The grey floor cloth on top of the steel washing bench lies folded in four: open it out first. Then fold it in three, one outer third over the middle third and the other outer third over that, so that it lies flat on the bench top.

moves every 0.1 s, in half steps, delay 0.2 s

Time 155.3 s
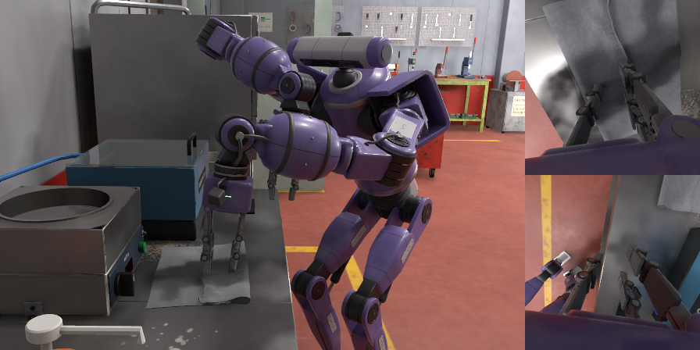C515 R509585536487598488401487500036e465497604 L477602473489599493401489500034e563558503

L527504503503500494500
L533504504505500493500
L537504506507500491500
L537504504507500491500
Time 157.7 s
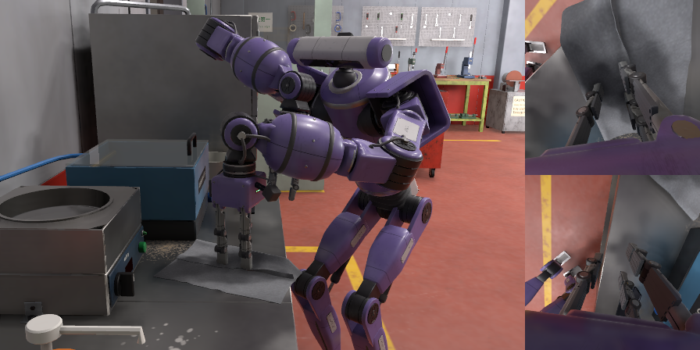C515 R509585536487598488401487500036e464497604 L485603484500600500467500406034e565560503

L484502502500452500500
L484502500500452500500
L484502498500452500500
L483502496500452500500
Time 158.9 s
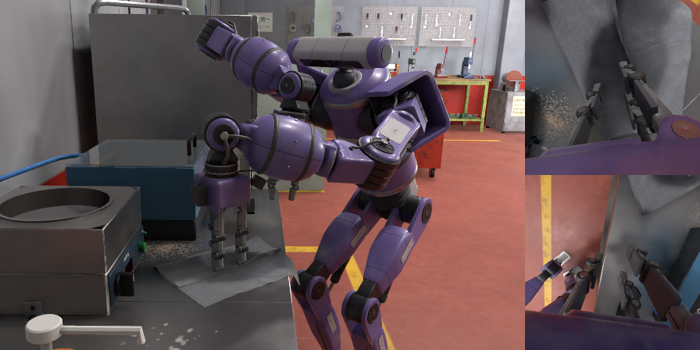C515 R509585536487598488401487500036e464497604 L477603482500600500567500426034e555561507

L505502493500458500500
L507502493500458500500
L509502493500460500500
L511502493500462500500
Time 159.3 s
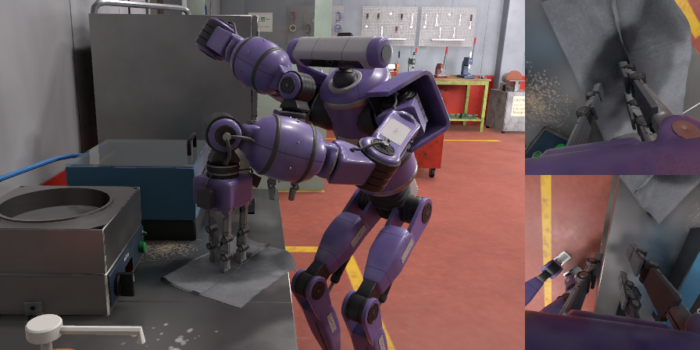C515 R509585536487598488401487500036e464497604 L478603480500600500587500451034e555562507

L511502493500462500500e511498495
L509502491500464500500e513488492
L509502491500466500500e511490493
L507502491500466500500
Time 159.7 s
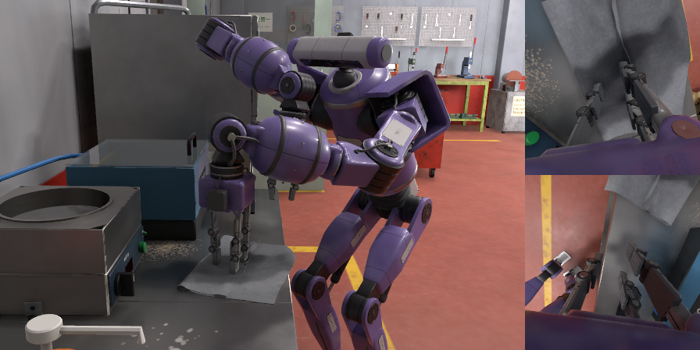C515 R509585536487598488401487500036e464497604 L480603479500600500598500478034e558561506

L503502492500470500500
L501502494500482500500
hold
hold
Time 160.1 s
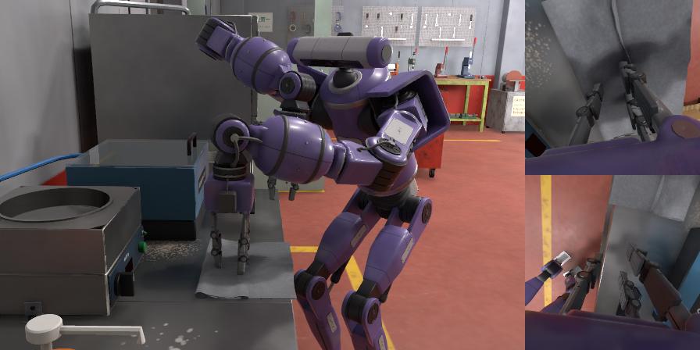C515 R509585536487598488401487500036e464497604 L481603477500600500600500499034e558561505

L502502500500502500500
L502502500500504500500
L502502500500506500500
L502502500
L502502500500502500500
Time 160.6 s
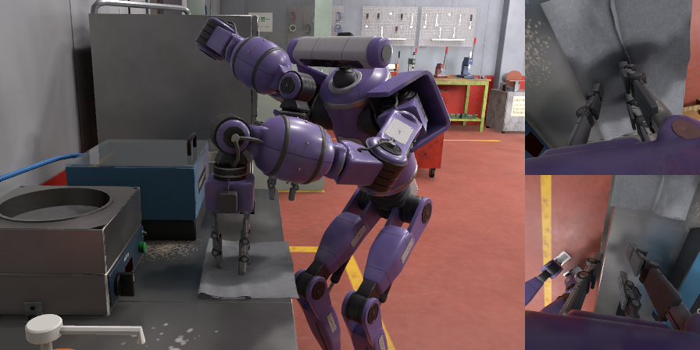C515 R509585536487598488401487500036e464497604 L482603477500600500600500497034e558561505

hold
hold
R504502500 L500482500
R508504501500500502503 L502462498500504500503e501472494
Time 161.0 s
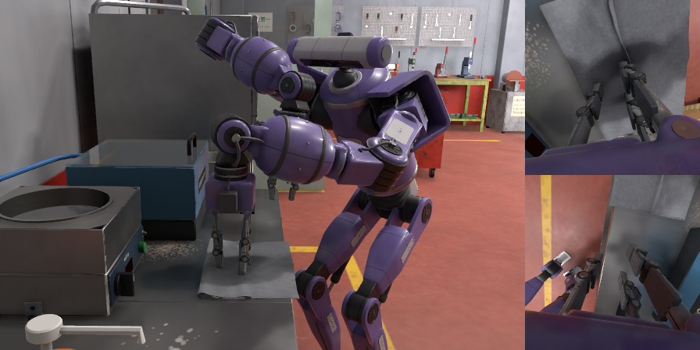C515 R509585536487598488401487500036e464497604 L482603477500600500600500496034e559561505

R510506501502500504500 L507460489500516502500
R510506499503500506504 L516474480500528504505
R511506495501500506500 L521484475499538506500
R511508493501500506500 L521484473499544508500
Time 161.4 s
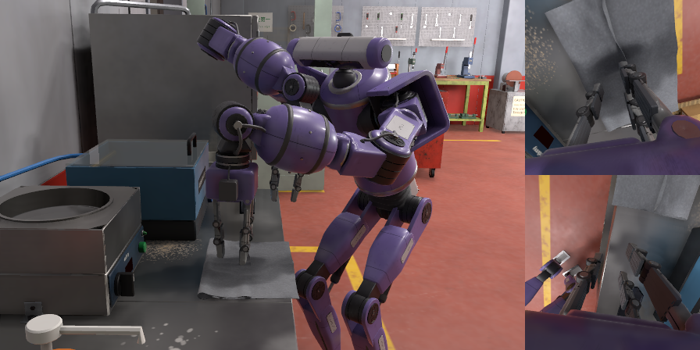C515 R511586536485598489401485500040e467497601 L484596475499600500599501485039e560557504

R511506491503500506500 L523484475499550508500
R511508489503500506503 L525484475497554508503
R509508487503502506500e517510476 L527486475495556509500
R508510485503502508500 L527488475495560509500
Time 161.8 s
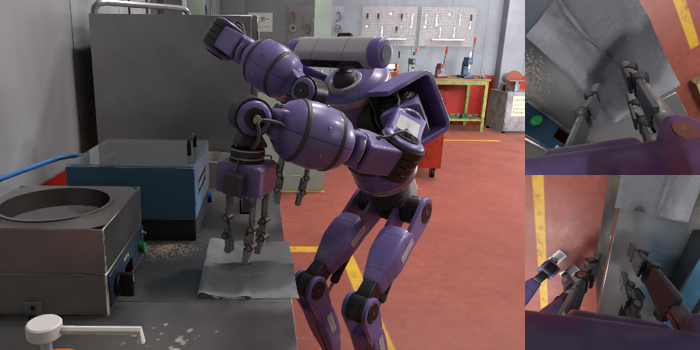C515 R513588534481598490402481500043e471497597 L489592469493600500586506450042e568555501

R510510483501500508500 L527490475493564509500
R510510481501500508504 L529490474491566509504
R508508479503500508500 L528492477489568511500e545492491
R507510477503500508500 L528494479489568511500
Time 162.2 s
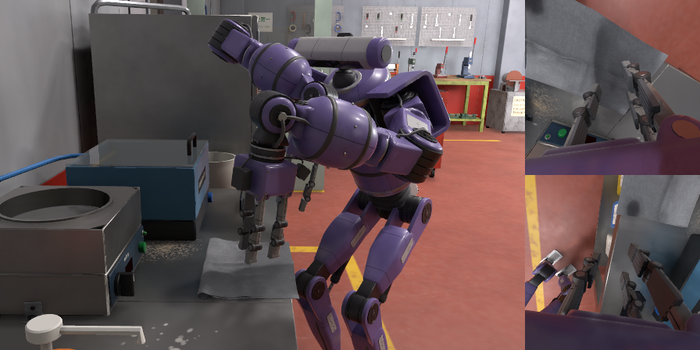C515 R515590530475596492403475501047e476499591 L495590464486599500553507416046e576554499

R505512475503502506500 L530498480487570510500
R505512475503502508503 L528498481485570510503
R505510473501500508500 L528500481483570510500
R505510471501500508500 L528502485483570512500
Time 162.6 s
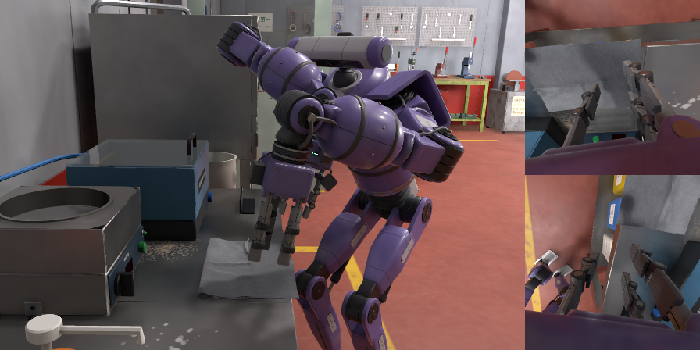C515 R516592525470595495405470501050e482501585 L501589459478598500503500400049e586554497

R503510470503500508500 L527504487481570512500
R503510470503500508503 L527506487479568510504
R503508470501500506500 L525508489479566508500
R500508468501500506500 L523510493479564510500e542500501
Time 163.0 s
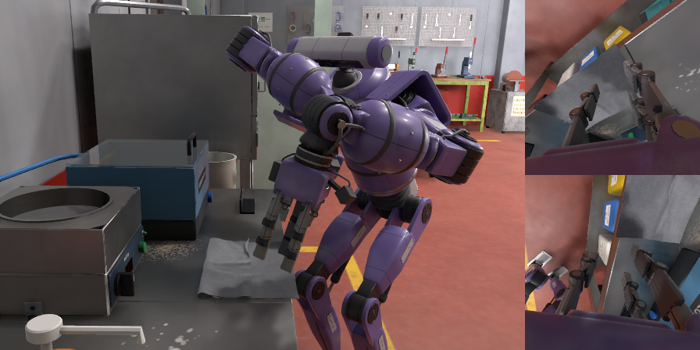C515 R517594518464593497407464500053e489504580 L507590456469595500453485413053e596555497

R500508468501500508500 L521510494477560511500
R500508468501500508500 L522512495477558509500
R498508468501500506500 L520514498479554508500
R496508468501500506500 L518516500479550508500
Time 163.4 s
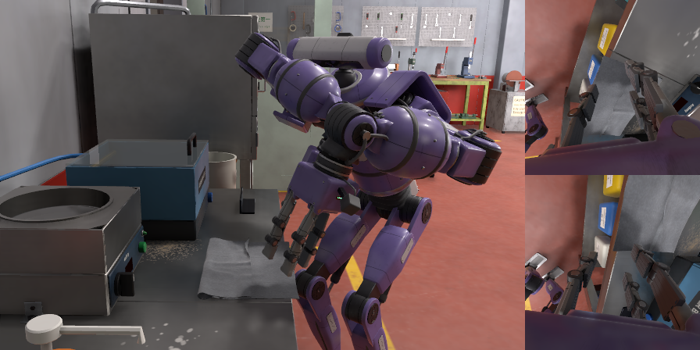C515 R518596511459591498409459500053e495508575 L512592455462593500421468447053e605556498

R498508468501500506500 L514516502481546508500
R499506470500500504500 L514516502481542506500
R497506470500500504500 L511518505483538506500
R495504474500500504500 L507518505484532504500
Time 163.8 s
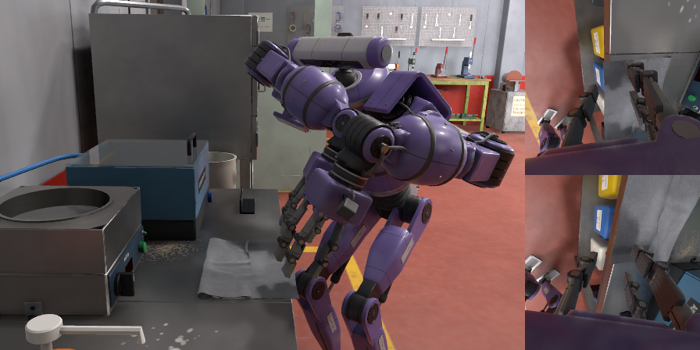C515 R517597505456590499410456500053e501513571 L516595455457590500411457483053e612557499

R496502484 L504510504490518503500
hold
hold
hold
